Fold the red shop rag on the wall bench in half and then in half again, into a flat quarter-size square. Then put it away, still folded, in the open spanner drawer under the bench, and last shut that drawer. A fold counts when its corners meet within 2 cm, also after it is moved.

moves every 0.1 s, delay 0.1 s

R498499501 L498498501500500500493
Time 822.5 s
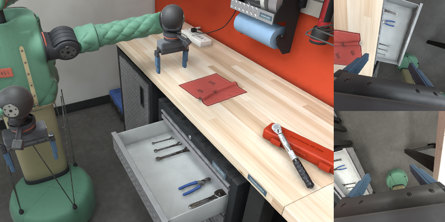C534 R400664418500600500410500456110e274626416 L504643533500600500410500456110e500628653

L504502503501505500500
L513508507503512499492
R499498500 L519513509504515499500
L521514509504517498493e502506497
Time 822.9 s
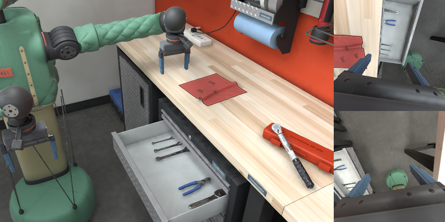C534 R400664418500600500410500456110e274627416 L509645535501600503406502466097e500629653

L520514509504517498500e502506496
L520515510505518498493e502505497
L520514509505518498500
L519514508505517498494
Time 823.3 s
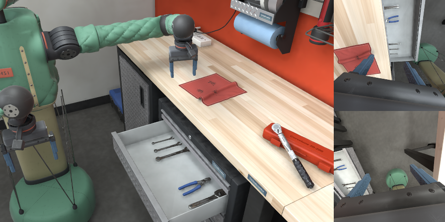C534 R400664418500600500410500456110e274627416 L518652538504599509400505492083e501634654

L519515509504517499500
L519515509504517499493
L519515509504518498500
L518515508504518498493
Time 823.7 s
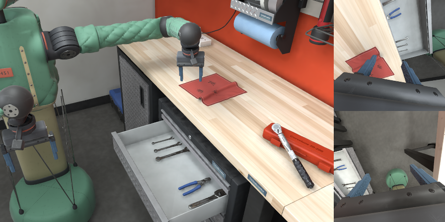C534 R400664418500600500410500456110e274626416 L527660542509599514402506519070e500637655

L517516508505517498500
L518516508505517498493
L517516508504517498500
L517516508504517499494
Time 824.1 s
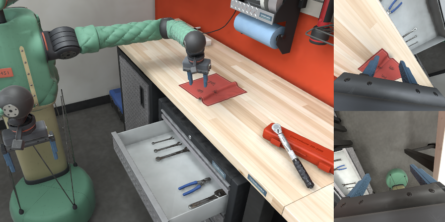C534 R400664418500600500410500456110e274626416 L536668545515597517410506544056e500639656

L517517508504517499500
L516518507504517498493
L515517507504517498500
L515517507505517498493
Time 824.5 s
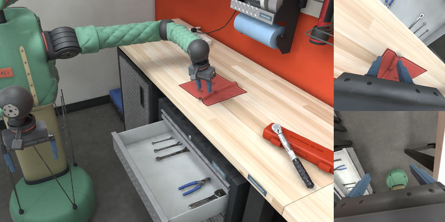C534 R400664418500600500410500456110e274626416 L544676548521596518425504566043e499642659

L516518508505518498500
L515518507504517499500
L510513505503512499500
L504505503501506499500
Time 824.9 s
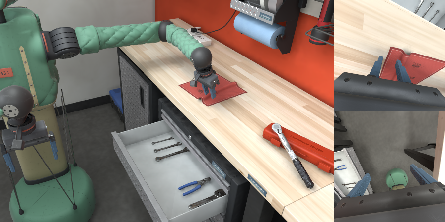C534 R400664418500600500410500456110e274626416 L551685551528594519444500583036e498645661

hold
hold
hold
hold
L498498500
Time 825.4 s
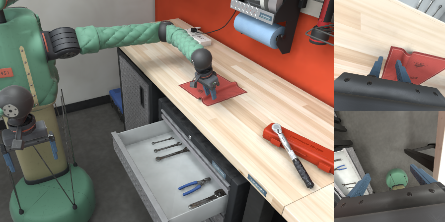C534 R400664418500600500410500456110e274626416 L552685551529594518446500584036e497646662

L497496501
L497496501
hold
hold
L500507501501501500500
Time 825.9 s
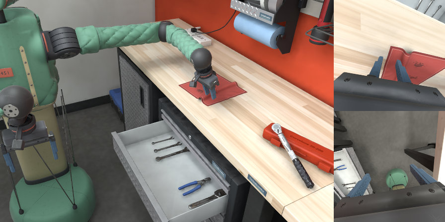C534 R400664418500600500410500456110e274626416 L551685551529594518446500584036e497646662

L501516501502501501500
L502519501502501501500
L502518501501501501500
L501515502
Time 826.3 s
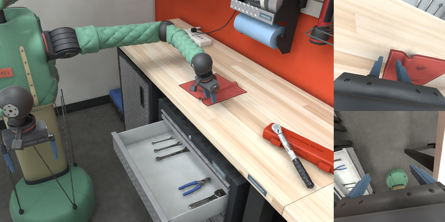C534 R400664418500600500410500456110e274626416 L552691551528594520447498585036e497645661

L499510502
L498504501
L498500501500500500493
L498498502
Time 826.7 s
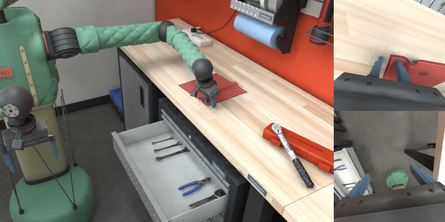C534 R400664418500600500410500456110e274626416 L553697552528594520448497585036e497645661

L497498503500500500486
L497498504
L497498504500500500493
L496498504
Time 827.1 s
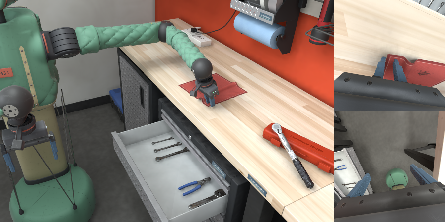C534 R400664418500600500410500456110e274626416 L552697552527594520448497585022e497646662

L496498504500500499493
L496498504
L496499504500501500495
L496499504
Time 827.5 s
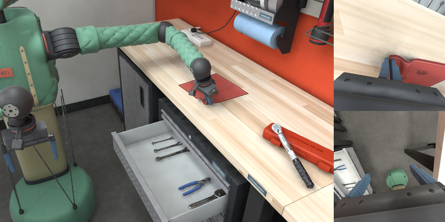C534 R400664418500600500410500456110e274626416 L551696554528594520448497585006e496647664

L497498504
L498498503
hold
hold
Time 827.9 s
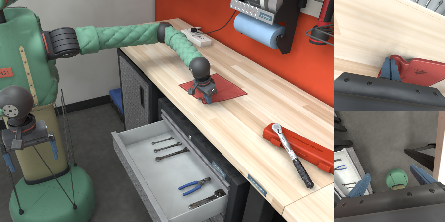C534 R400664418500600500410500456110e274627416 L550696555528594520448497586002e495649665

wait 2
L495483506496500497500e497499507
L491468512491500494500e490507517
L488462516490500494500e486515523
R498498502 L486462518490500494500e486520519
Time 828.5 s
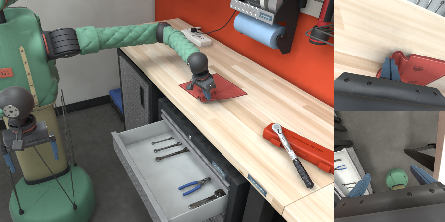C534 R400664418500600500410500456110e274627416 L549690558532594514448505586002e492651671

L485466519490500493500
R499500500 L484471522490500493500
L482477526490500494500
L480485530490500494500e472532526
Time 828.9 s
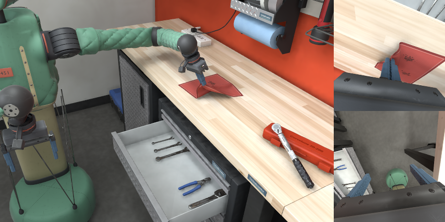C534 R400664418500600500410500456110e274627416 L543676566541591500450523583002e484662682

L478497533490500493500e465538528
L478507533489499493500e458542530
L479517529490500494500e455540529
R499499500 L481525528490500494500e451540527
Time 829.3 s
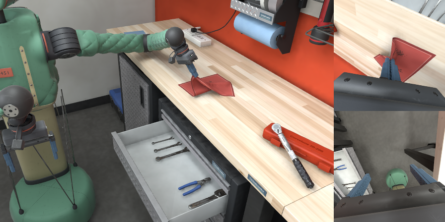C534 R400664418500600500410500456110e274627416 L535674579550586486453540579002e468678695

R502497507 L501498503499501500500
L502499506499500500500
R500495505
R499495503 L500500507
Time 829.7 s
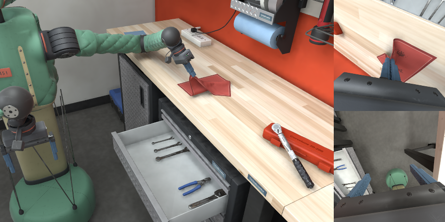C534 R400664418500600500411500455110e275626416 L533673577552584484456542579002e465679697

hold
L500500503500500500500
L500500503
R500496502 L500499502
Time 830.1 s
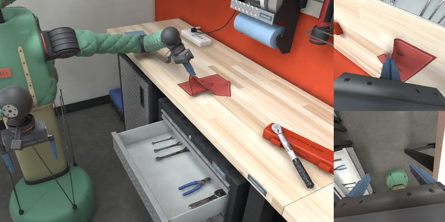C534 R400664418500600500410500456110e275626416 L532673577552584484456542579002e465679697

L501501502
L502502501e507485499
L502501499e507481500
L500498496e508480499
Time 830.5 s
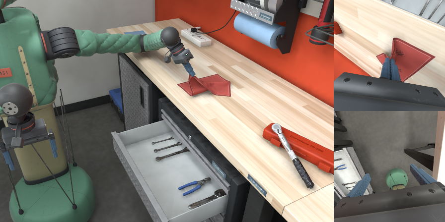C534 R400663419500600500410500456110e275626416 L533673579552584484456543579002e465678698

hold
hold
R497499500
L498499502
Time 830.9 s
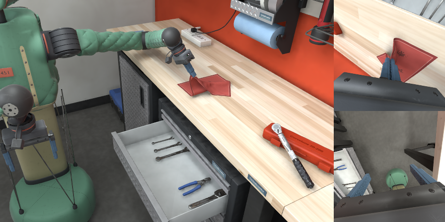C534 R400663418500600500410500456110e274626416 L533673577552584484456542579002e467673698

R501499504 L500499501
hold
hold
L497498500
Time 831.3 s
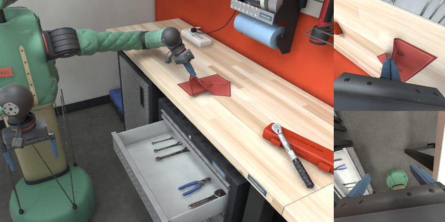C534 R400663418500600500410500456110e275626416 L533673578552584484456542579002e467673698

hold
hold
L499499501
hold
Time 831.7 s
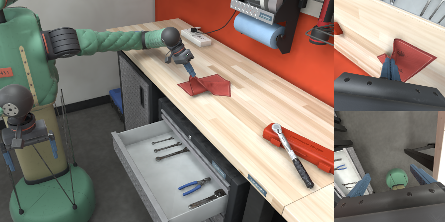C534 R400663418500600500410500456110e275626416 L533673577552584484456542579002e467673698

Le503488501
Le502480505
Le502477505
Le502479504
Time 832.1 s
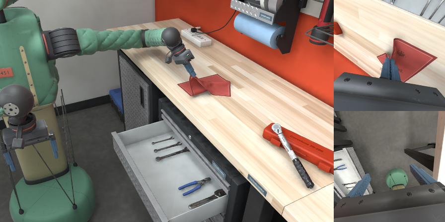C534 R400663418500600500410500456110e275626416 L533673577552584484456542579002e467669699

Le502481503
Le502480503
Le502479503
Le503481500
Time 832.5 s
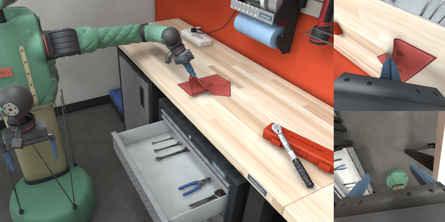C534 R400663418500600500410500456110e275626416 L533673577552584484456542579002e466661702

Le503481500
Le502480501
Le502481501
Le502481501
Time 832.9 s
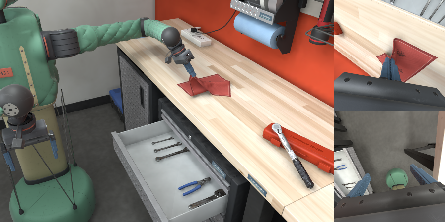C534 R400663418500600500410500456110e275627416 L533673577552584484456542579002e466654704

Le503482499
Le503479498
Le503479498
Le503481498
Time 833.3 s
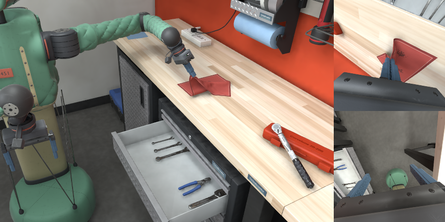C534 R400663418500600500410500456110e275627416 L533673577552584484456542579002e465646705

Le502483498
Le502480498
Le502480498
Le503482496
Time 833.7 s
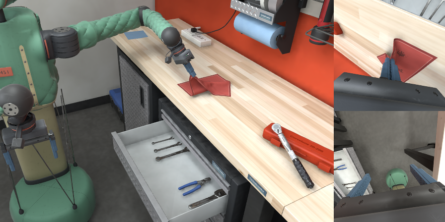C534 R400663418500600500410500456110e275626416 L533673577552584484456542579002e464637706

Le503482496
Le503481495
Le503479494
Le503480494
